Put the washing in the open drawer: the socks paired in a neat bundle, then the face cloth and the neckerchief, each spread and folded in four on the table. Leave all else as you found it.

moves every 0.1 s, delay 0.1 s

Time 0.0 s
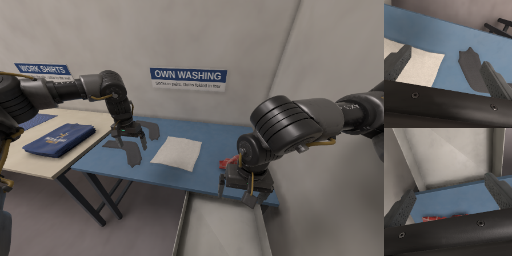C534 R539603303500600500401500517110e598526306 L432603362500600500401500516110e390526320 E509534

hold
E496510
E486535
E474564
E467583
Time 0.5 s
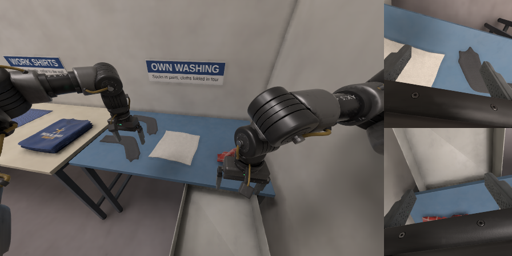C538 R536601305500600500401500513110e596524309 L428601361500600500401500513110e387524317 E508538

E468580
E478555
hold
hold
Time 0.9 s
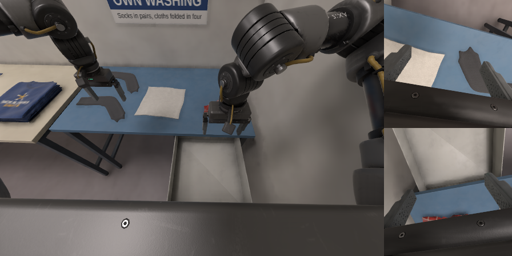C556 R526595313500600500400500501110e585518325 L412595355500600500400500501110e377518306 E501556

hold
hold
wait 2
R496504503500505500491e496497500 L502501500500505500496e502496499
R491510507500511500478e491493499 L505503500500512500492e504490499
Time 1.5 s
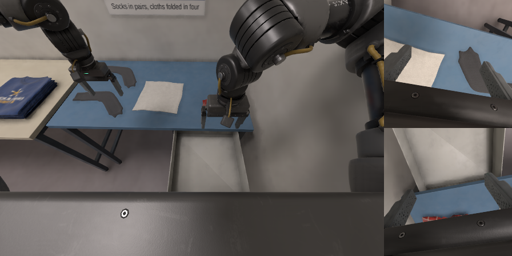C557 R526595314500600500400500500110e584518326 L410595354500600500400500500110e376518305 E500557

R484518514501520501500e483491500 L509506499501522500500e507486499
R478524520501528501468e476490500 L511508499501530499490e506489500
R474528524501533501500e469493501 L513510499502536499500e505495502
R471530526502535501485e468506505 L514511499502538499495
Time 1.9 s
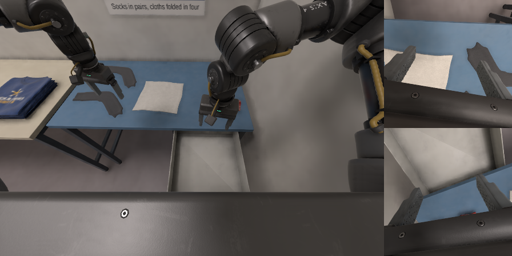C557 R520601319500600501403500525078e578515326 L414597354500600501404500527098e379513305 E500557

R470531526502536502500e470521509 L515511499502538500500
R470532525501536502491e472529510 L515511499502539500496
R472531525501535502500 L516511499502539500500
R475529522502532502500 L516511498502538500495
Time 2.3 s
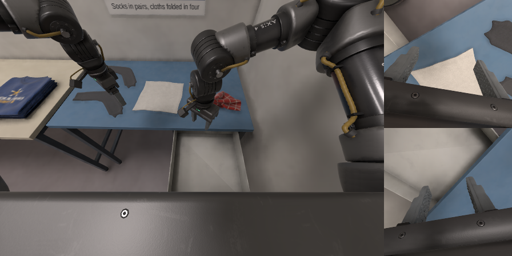C557 R508613329499600502427498568054e565520329 L420601354502600503431499573089e381513307 E500557

R479522517502526502500 L515511498503539501500
R486515511501518502500 L515512499503539501496
R493507506 L515511499503539501500e507501506
L516511499503539501496
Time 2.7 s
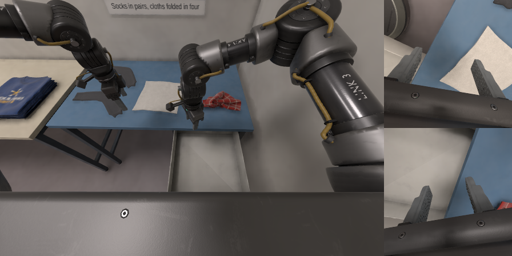C557 R500623336498600504456496590054e557530330 L426606353503600505479496598080e383515309 E500557

L515510498503538501500e504508506
L515511498503538501495e503511507
R500499500500501500500 L515511499503539501500e506507507
R500500500 L515511499503539502496
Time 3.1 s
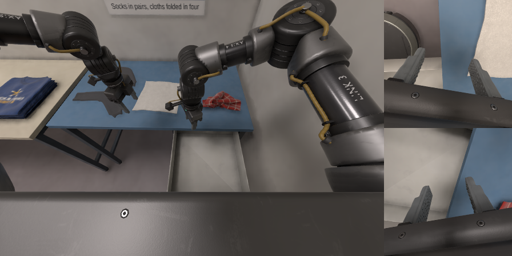C557 R499623337498600504457495590054e557530331 L431610353505600507532492594071e385517312 E500557

L515511499504538502500
L515511499504538502495
L515511499504539502500
L515511498504539503496e511501507
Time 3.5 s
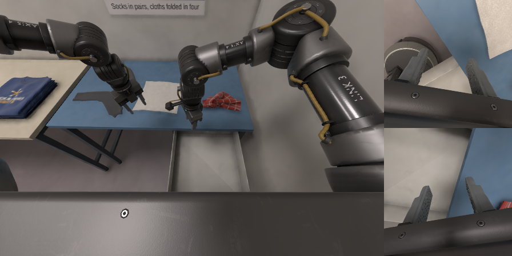C557 R499623337498600504458495591054e557531331 L437615353506599509576490564062e388519315 E500557

L515511499504539503500e512500507
L515511499504538503496e510504507
L514511499504536503500e506507506
L514510499504534503500e507506506
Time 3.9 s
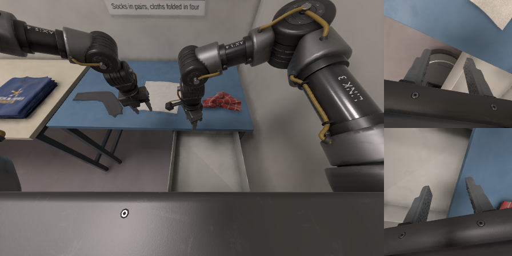C557 R499624337498600504458495591054e557531331 L443620352507599510598491515054e393520318 E500557

L510507499503526502500e508504505
L507505499502518501500e505501503
L504502500502509500500
L502501500501503500500
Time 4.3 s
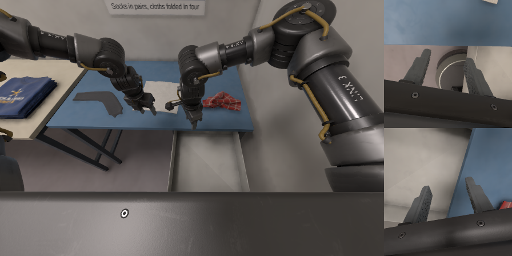C557 R499623337498600504458495591054e557531331 L448623352508599512597495477054e396521320 E500557

L500500500
hold
L500499500500500500500
B500500502
B500500506
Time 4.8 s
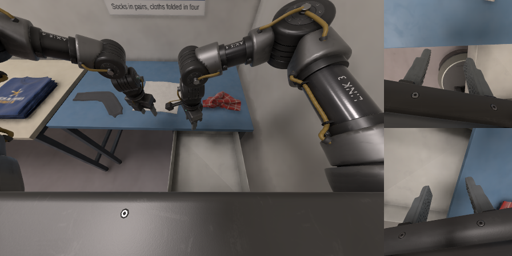C557 R499624337498600504458495591054e557531331 L448623352509599512596495474054e396522320 E500557

B499500513
B498500521
L498500499 B498500528
R498499499 B498500534
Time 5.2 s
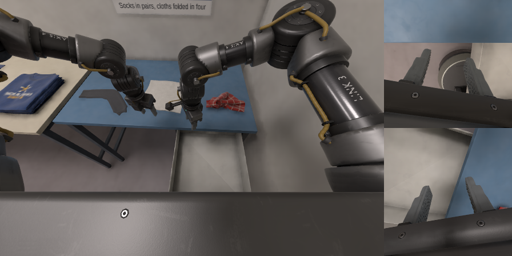C557 R499624337498600504458495591054e558531330 L448623352508599512596495474054e397521321 E500557

B497500540
B496500547
B496500553
R500500499501499500500 B496500558
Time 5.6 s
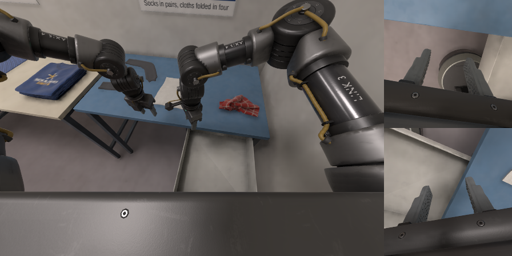C557 R499624337498600504458495591054e559531330 L448623352508599512596495474054e398522322 E500557

L499500499 B495500563
R499500500 B495500568
B495500571
B495500575
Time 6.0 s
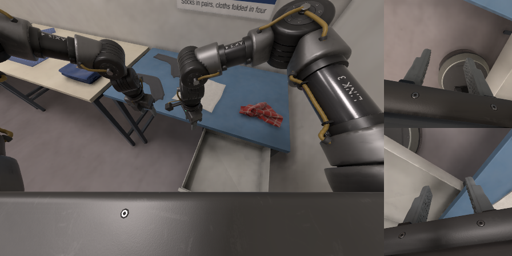C557 R499624337498600505457495590054e559531329 L448624352509599512596495474054e398522323 E500557

B494500578
B494500581
L499499499 B494500583
B493500585
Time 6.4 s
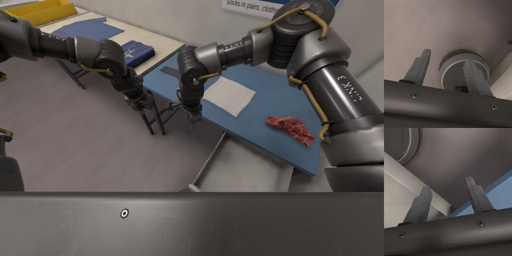C557 R499624337498600505457495590054e560531329 L448624352509599512596495474054e399522323 E500557

B493500586
B494500585
B494500586
B494500584
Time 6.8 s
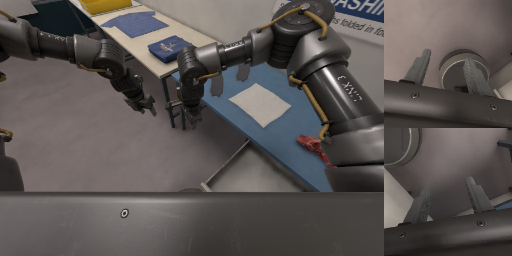C557 R499624337498600505457495590054e560531329 L448623352509599512596495474054e399522323 E500557

B494500583
B494500581
B494500578
B494500575
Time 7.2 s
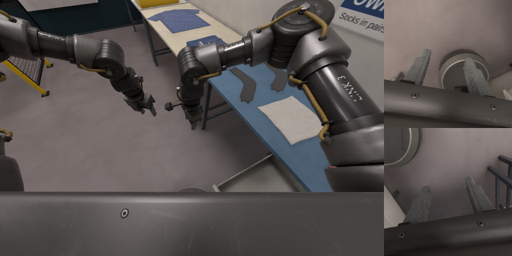C557 R499624337498600505457495590054e560531329 L448623352509599512596495474054e398522323 E500557

L501500500 B494500570
B494500567
B495500562
B496500556
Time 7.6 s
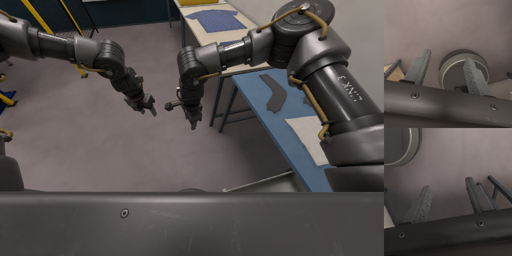C557 R499624337498600505457495590054e559531330 L448624352509599512596495474054e398522322 E500557

R501500500 L501500500 B496500550
B497500545
L502499500 B497500538
B497500532
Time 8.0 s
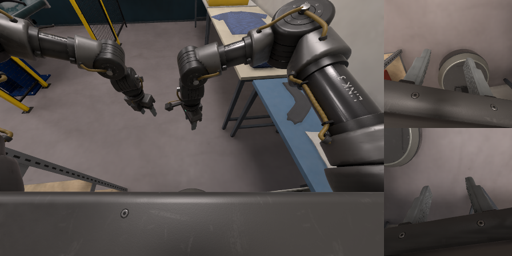C557 R499624337498600505457495590054e558531330 L448624352509599512596495474054e397522321 E500557

R501500500 B498500524
L501500500 B499500518
R502500500 L502500501 B499500510
hold
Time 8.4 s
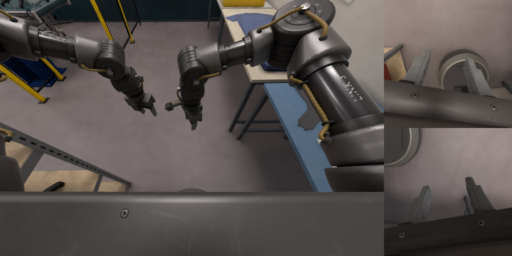C557 R499624337498600505457495590054e557531331 L448623352509599512596495474054e396522320 E500557

B503500496
B509500489
B515500480
R500501503499501500500 B521500473
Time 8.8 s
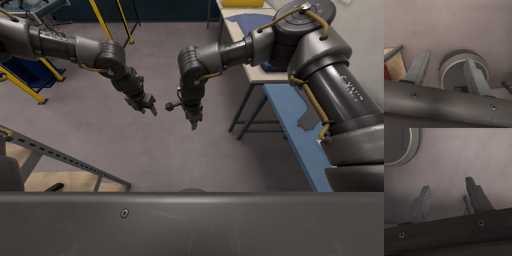C557 R499623337498600505457494590054e556531331 L448623352509599513596495474054e396522319 E500557

R502501502 B527499465
B533499458
L502500501 B538498453
B543498448
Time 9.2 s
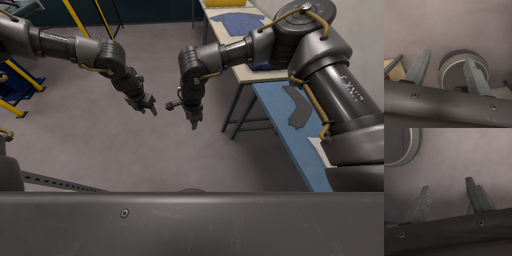C557 R500623337498600504458495591054e555531330 L448623352509599512596495474054e395522316 E500557

B547497442
L501501501 B552497438
B557496432
B559496430
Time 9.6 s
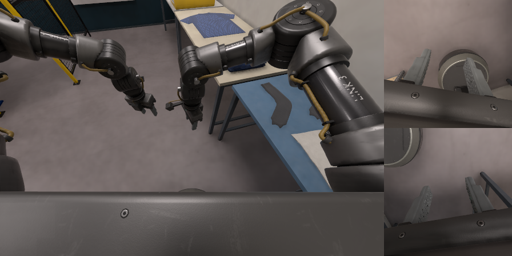C557 R500623337498600504458495591054e555531329 L449623352509599512596495474054e394522315 E500557

R502500501 B563495425
B565495423
L502499500 B568495420
B570494419
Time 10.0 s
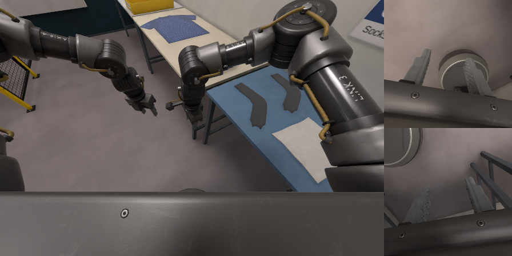C557 R500624337498600504458495591054e554531329 L449624352509599512596495474054e394522313 E500557

B571494416
B572494417
B571494419
B571494418
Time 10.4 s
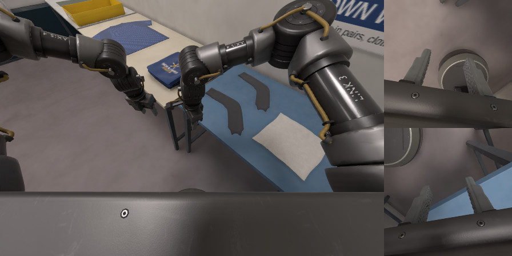C557 R500624337498600504458495591054e554531328 L449624352509599512596495474054e394522312 E500557

B570494419
B570494419
B568494421
B564495426
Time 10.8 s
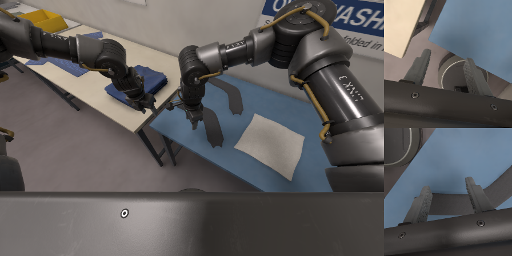C557 R500624337498600504458495591054e554531328 L449624352509599512596495474054e394522313 E500557

B562495428
B559495432
B555496437
B551496443
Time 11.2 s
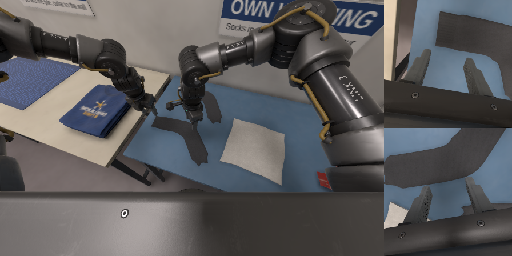C557 R500624337498600504458495591054e555531329 L449623352509599512596495474054e394522314 E500557

B546497447
R500499498 L499499498 B541497453
B536498459
B531498466
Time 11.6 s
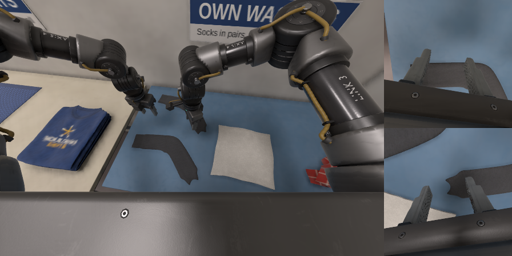C557 R500624337498600504458495591054e555531329 L449624352509599512596495474054e395522316 E500557

R499499498 B526498473
B520499481
L499499498 B514499489
R498499498 B508499494
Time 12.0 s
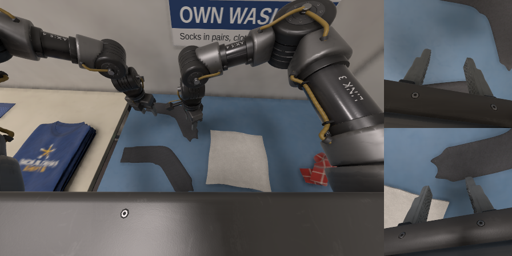C557 R499624337498600504458495591054e556531329 L448624352508599512596495474054e395522318 E500557

hold
hold
hold
hold
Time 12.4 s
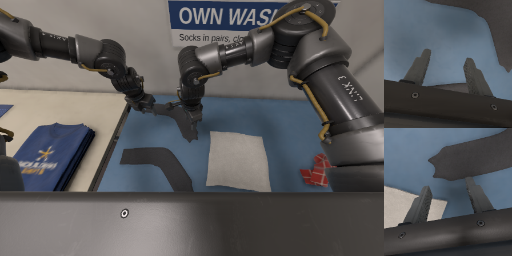C557 R499624337498600504458495591054e557531331 L448623352509599512596495474054e396522320 E500557

hold
hold
hold
hold
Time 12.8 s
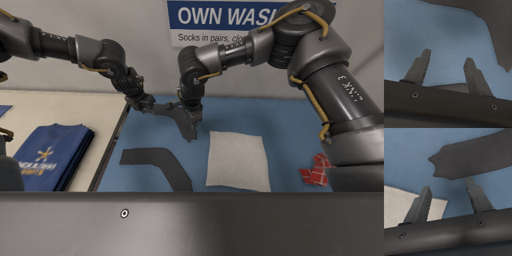C557 R499624337498600504458495591054e557531331 L448623352509599512596495474054e396522320 E500557

R501506499 L498503507 B500500500
R503515499 L495506518e499512503
R505526500 L490511532e500521506
R505532500 L486515543
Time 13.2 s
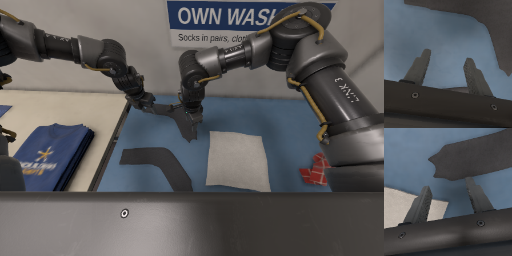C557 R500627337498600504458495591054e557533331 L447625357509599512596495474054e396523321 E500557

R505530500 L483518552500501500500
R504522499 L482518555
R503510499 L484518554e521529513
R501503500 L486519549
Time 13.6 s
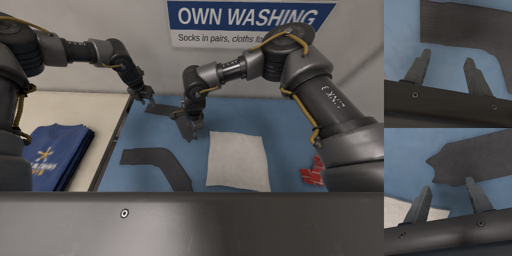C557 R502638336498600504458495591054e557541332 L440632377509599511596495473054e400533324 E500557

L489517537
L492512526
L496506513
hold
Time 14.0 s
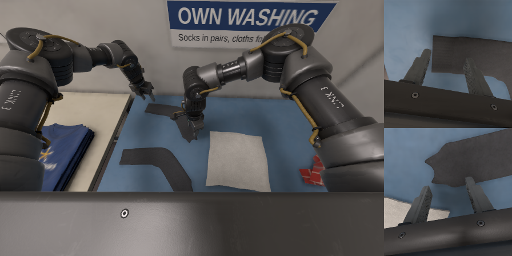C557 R502638336498600504458495591054e557541332 L436638391509599511596494473054e410542329 E500557

hold
hold
hold
R497505497 L496505495500497500500
